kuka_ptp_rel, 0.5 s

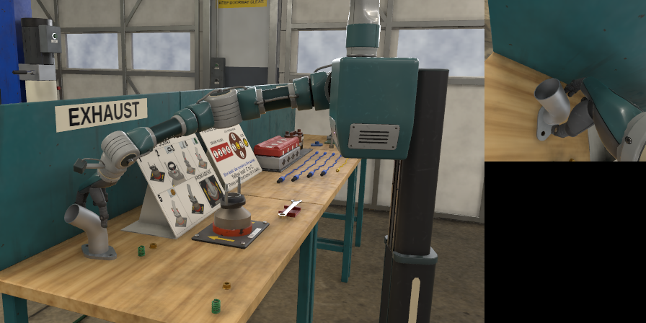R joints 79 3 -101 50 -130 71 -89, 717 7 99, 0 0 -100, 86 -51 0, 76, tips 15 1 124, 24 92 126, 6 92 125, -10 40 66, -21 39 60. Torso joints 801. Base. Camera 219 1088 491, 10 -98 -20, -99 -10 2

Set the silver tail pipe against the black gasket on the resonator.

PTP_REL {A1 -0.55, A2 -0.33, A3 -0.29, A4 -0.72, A5 -0.20, A6 -0.60, A7 0.14}
GRIP(75.7)
SET_thumb({thumb_x -0.1, thumb_y 1.7, thumb_z 0.0})
SET_middle({middle_x 0.0, middle_y -1.6, middle_z 0.0})
